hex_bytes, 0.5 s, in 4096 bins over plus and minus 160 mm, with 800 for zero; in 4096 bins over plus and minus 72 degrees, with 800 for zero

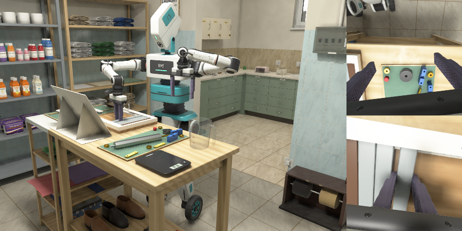R -346 534 1823, 0 100 0, -70 0 71, 32. L 57 357 1765, 0 100 0, 82 0 -57, 128. Base. Camera 572, 0 26 96, 100 -1 0

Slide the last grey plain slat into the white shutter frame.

8098207FF7FC7FA7FFAA6800800800800800800000800800800
